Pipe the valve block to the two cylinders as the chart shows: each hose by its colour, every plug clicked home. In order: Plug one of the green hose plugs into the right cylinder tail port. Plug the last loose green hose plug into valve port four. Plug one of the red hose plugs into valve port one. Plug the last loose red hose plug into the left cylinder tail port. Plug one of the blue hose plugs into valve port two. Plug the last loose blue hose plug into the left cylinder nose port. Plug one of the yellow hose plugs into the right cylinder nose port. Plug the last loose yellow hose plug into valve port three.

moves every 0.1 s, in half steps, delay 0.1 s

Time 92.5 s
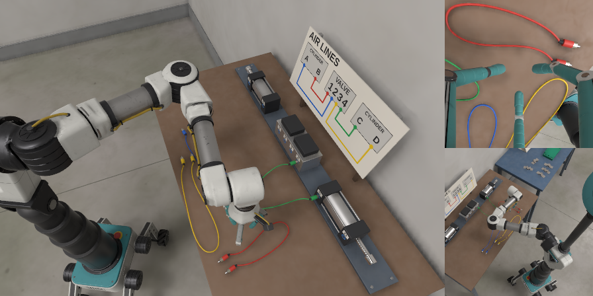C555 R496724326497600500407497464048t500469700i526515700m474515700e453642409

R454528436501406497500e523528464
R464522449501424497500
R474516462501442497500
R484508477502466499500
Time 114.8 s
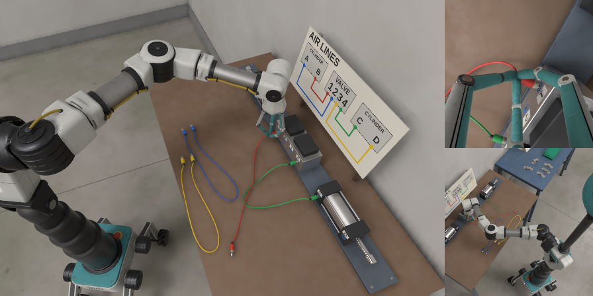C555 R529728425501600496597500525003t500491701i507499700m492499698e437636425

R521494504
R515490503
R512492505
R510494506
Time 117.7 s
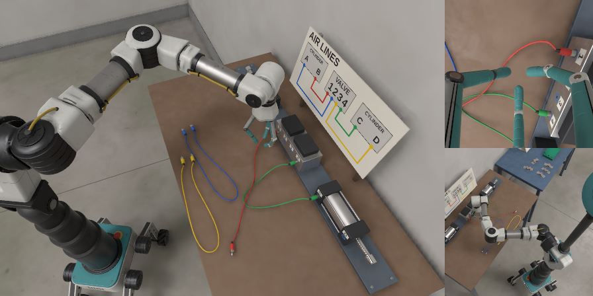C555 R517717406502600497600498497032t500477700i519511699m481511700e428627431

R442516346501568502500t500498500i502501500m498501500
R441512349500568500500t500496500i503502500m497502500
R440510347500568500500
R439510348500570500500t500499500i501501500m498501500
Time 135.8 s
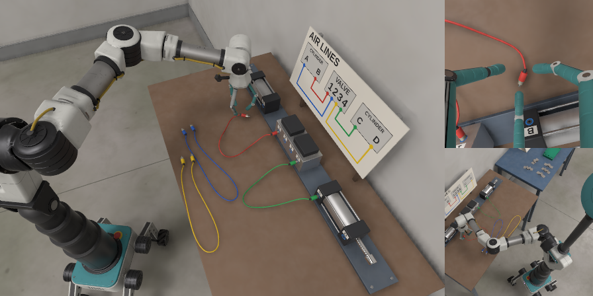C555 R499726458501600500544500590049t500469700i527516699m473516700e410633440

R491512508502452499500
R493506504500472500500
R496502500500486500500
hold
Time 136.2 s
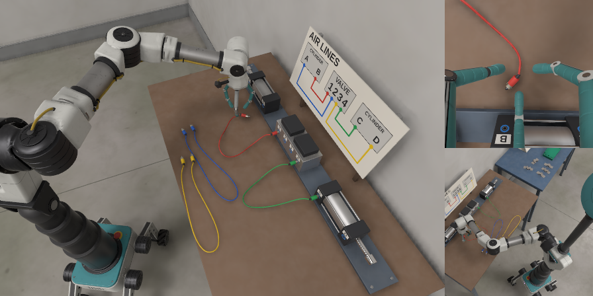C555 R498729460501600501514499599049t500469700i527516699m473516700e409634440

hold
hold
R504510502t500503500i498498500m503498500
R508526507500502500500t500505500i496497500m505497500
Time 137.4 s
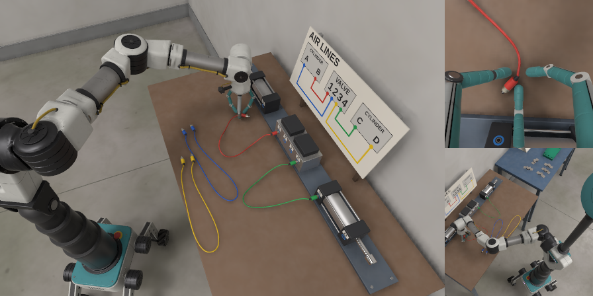C555 R500738461501600500512499599027t500480699i517510699m483509699e413639439

hold
R497500499t500503500i498499500m502499500
R496502500t500503499i496498499m504498499
Rt500507498i491495497m509495497
Rt500504500i497498500m503499500
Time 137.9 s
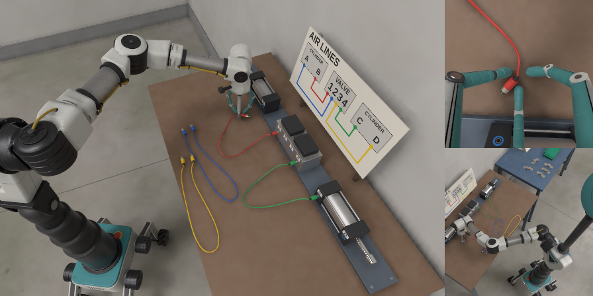C555 R500738461501600501512499599026t500481699i517510699m483510699e413639439

R496498498i499499501m501499501
Rt500502501i500500502m500500502
Rt500504501i497499501m502498501
Rt500504500i497498500m503498500
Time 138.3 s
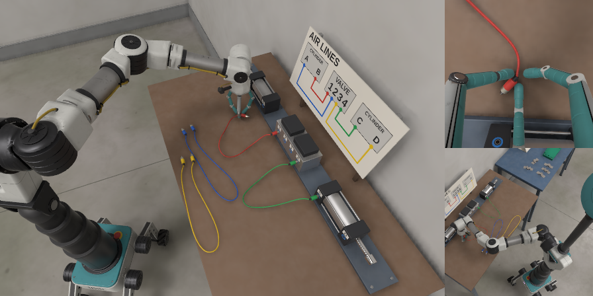C555 R500738461501600501512499599017t500485699i513507699m487508699e413639439

Rt500505500i496498500m504498500
Rt500501500i496497500m501500500
Ri496498500
Ri496498500m500499499
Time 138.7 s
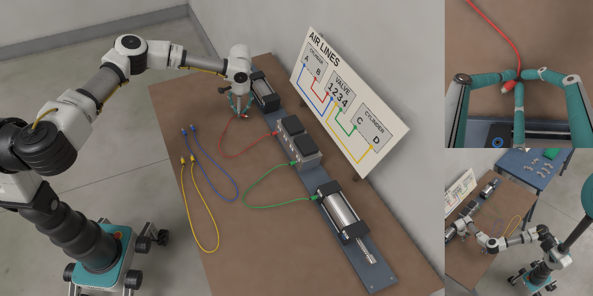C555 R500738461501600501512499599010t500489700i508505699m488508700e413640439

Ri496498500
Ri496498500
Ri496497500
Ri495497500
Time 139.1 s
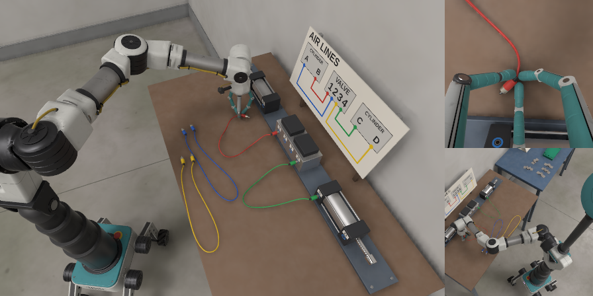C555 R500738461501600501512499599008t500488700i505503700m488507699e413640439

Rt500502499i498499499
Rt500507498i493496497m506496498
Ri494496497
hold
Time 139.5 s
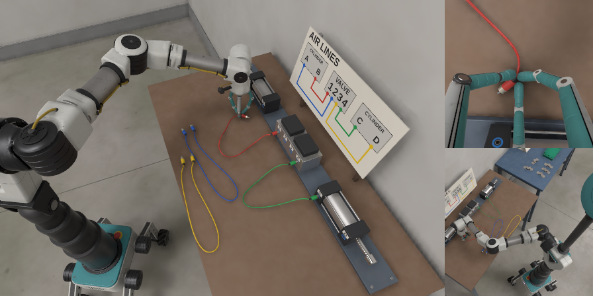C555 R500738461501600501512499599005t500489700i503502700m489506699e413640439

Rt500506498i493495497m503498499
Rt500507498i492494496m504497499
Rm505497498
hold
Ri491494496
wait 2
R498478497
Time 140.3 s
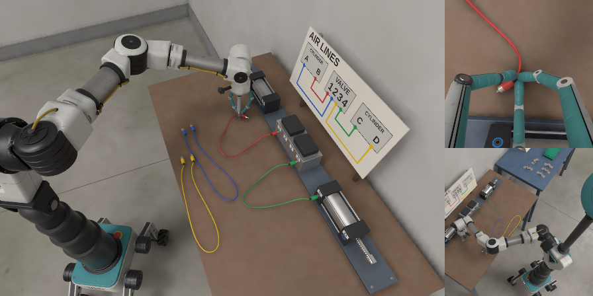C555 R500738461501600501512499599002t500490700i502503700m493505698e413640439

R499458494
R497434495
R496420498500498500500
R498420497498482497500
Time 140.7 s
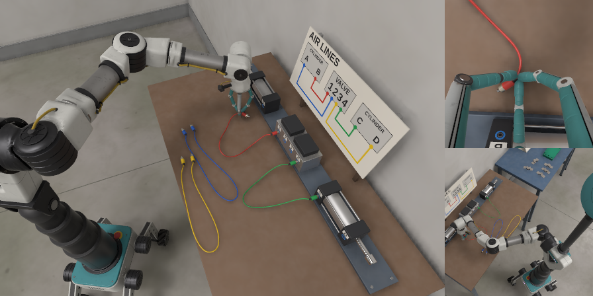C555 R500733461501600501512499599002t500491700i502503700m493505698e412637439

R503432494496462493500
R512456489496440489500
R516478484495424487500e491488501
R518494483496416484500
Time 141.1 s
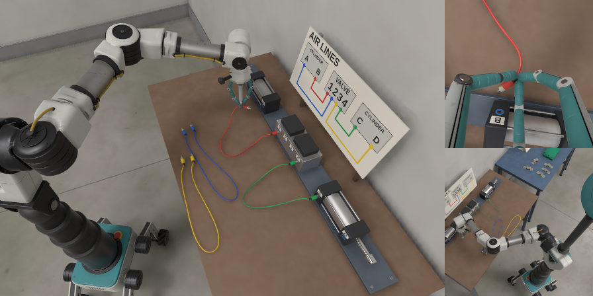C555 R501723460504600500495500600002t500491700i502503700m493505698e409631440

R517500481497412483500
R520506482499416482500
R522512483500426484500
R525524491502446487500
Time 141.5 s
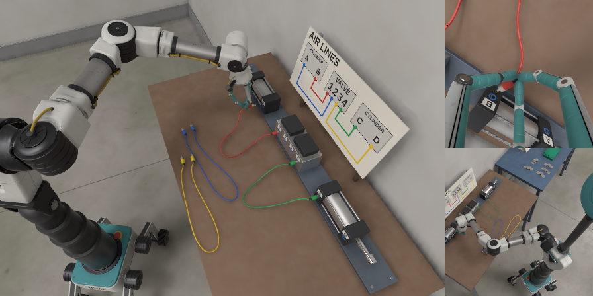C555 R505722458512599502450504586002t500491700i502503700m493505698e406629441

R524532498500468493500
R516526500
hold
R502502499502498499500
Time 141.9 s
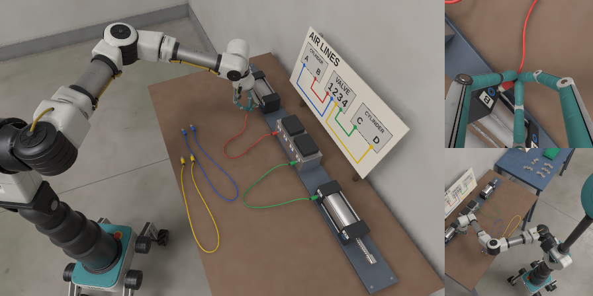C555 R510727457516598506431507572002t500491700i502503700m493505698e408632440

hold
hold
hold
R503496501499504503500t500508497i490493495m506496498
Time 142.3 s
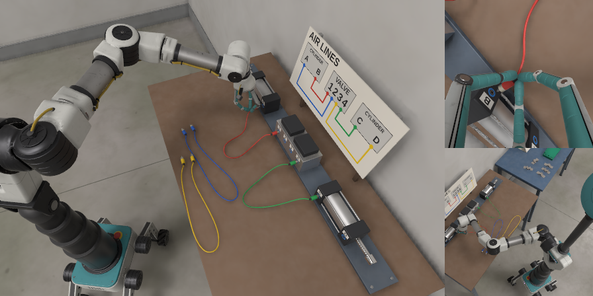C555 R511728457517598507430507571002t500491700i502503700m493505698e408632440

R509496504497506506500i490492495
R517498506498506508500
R521498504497506506500
R521496504
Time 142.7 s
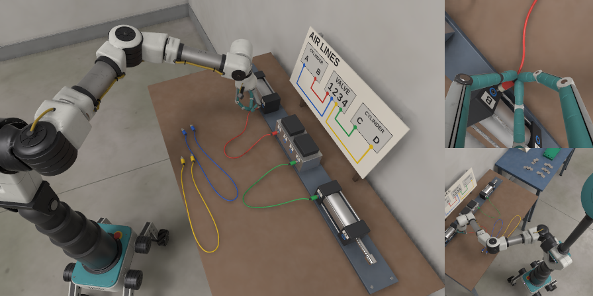C555 R512728458514599505432506573001t500491699i502503700m493504698e412633439

R519494505
R520494507
R523494508t500510496i488491494m507495497
R526496506502500499500i486490494m507494497
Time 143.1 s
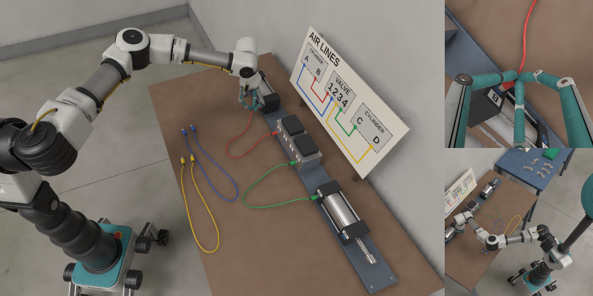C555 R515728459512599504433505574001t500491699i502503700m494505698e417634437

R526496506t500510496i484489492m508493496
R523496503
R515496503t500509497
R506496503
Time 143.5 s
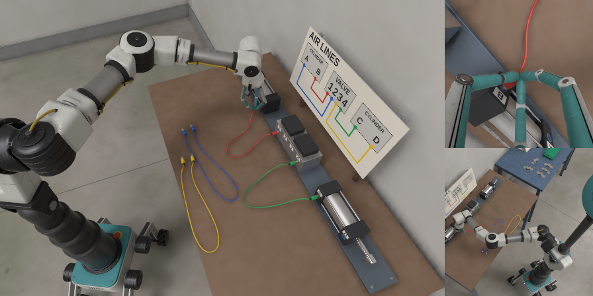C555 R517728459511599504433504574000t500494698i504505701m497506697e421635435

R496498500
R487498498
R483500498t500505499i488491495m501495499
R485500497
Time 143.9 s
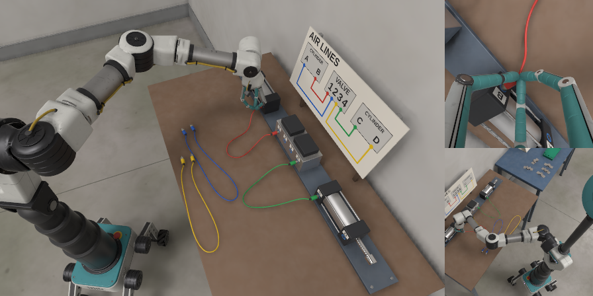C555 R516728459512599505433505574000t500494698i504504700m497506697e420634436

Rt500505499i489492495
Rt500506498i489492495
hold
Rt500508497i489492494m504496498
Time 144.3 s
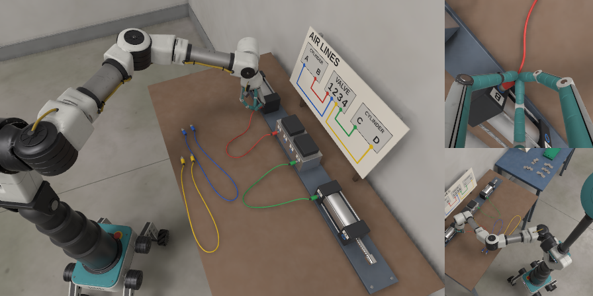C555 R516728459512599505433505574000t500492699i502503700m496504697e417634437

Rt500509497i488491494m506495498
hold
Rt500509497i488492494m507495497
Rt500506497i492494495m504497497
R498496497t500502499i499498498m501499500
R498494497t500496501i509504500m495502502
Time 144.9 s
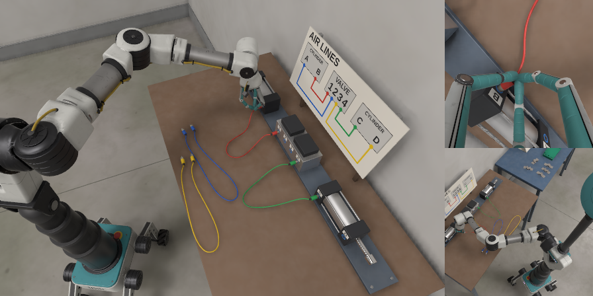C555 R515728459512599505433505574000t500492698i500502699m494503697e416634437

R498488497t500493501i512505500m494503502
R492474493t500492501i512507501m493504501
R483454491i506503501
R459440484500498500500t500497500i504502500m496502500
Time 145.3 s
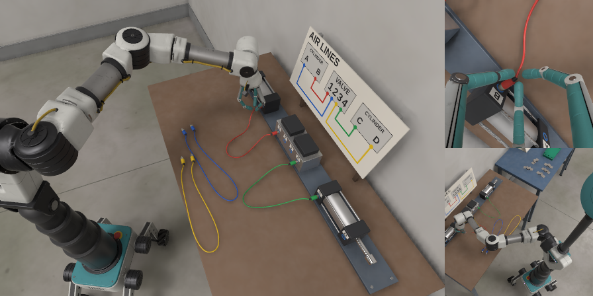C555 R515726459512599505433505574016t500485700i512507699m488507699e416633437

R428438475499496503500t500497500i502501500
R397456465499492505500t500495500i505503500m495503500
R374484457498490508500t500495500
R359506452496490509500t500495500i505503500m495503500
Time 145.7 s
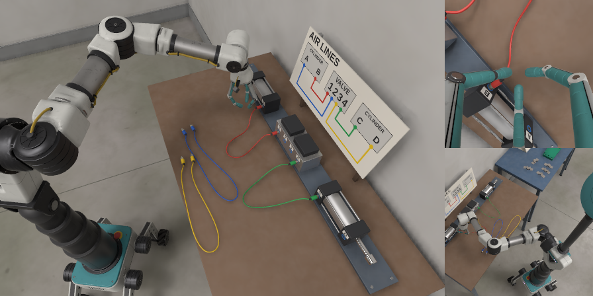C555 R503718455511599505431504572026t500480700i516509699m483509699e406626440

R354518446496490509500m498501500e399480516
R350522448496490509500t500496500i505503500m495503500
R348526449494490510500t500493500i507504500m493504500
R354534450494490510500
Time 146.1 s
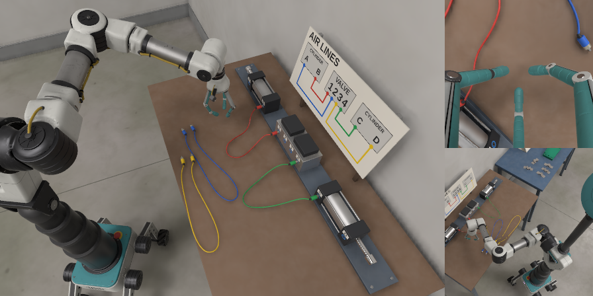C555 R479721447506600504427501568038t500475700i522512700m478512699e387621443

R361538451493490508500t500496500
R380538456495490507500
R409532467
R441522478499496505500
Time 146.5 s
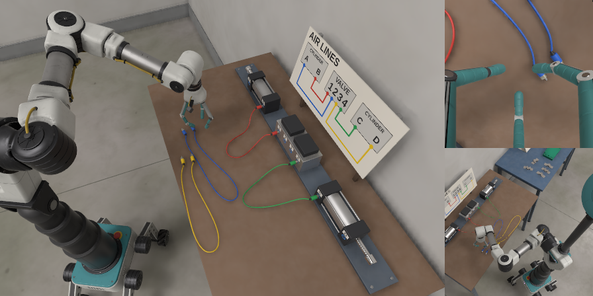C555 R459726440502600502423500564048t500469700i527515699m473515699e370622443

hold
R488504495
hold
hold
